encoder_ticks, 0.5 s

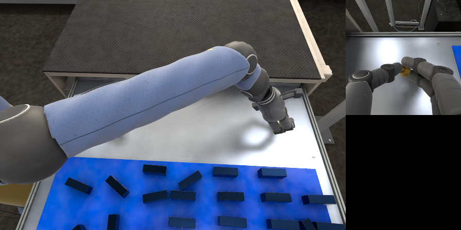R joints 98 -18 -118 33 -50 0 -125, 1140 301 61, 64 13 -76, 11 -99 -7, 3, tips 0 -13 174, 15 5 173, -15 18 178. Torso joints 625. Base. Camera 848 -98 670, -12 49 -86, 98 20 -3
3166,1844,706,2425,1483,2050,624,3,0,-13,174,15,5,173,-15,18,178,625,0,0,2048

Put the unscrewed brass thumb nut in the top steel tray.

3180,1967,871,2669,1377,1935,965,5,0,-16,176,15,14,178,-15,14,178,625,0,0,2048
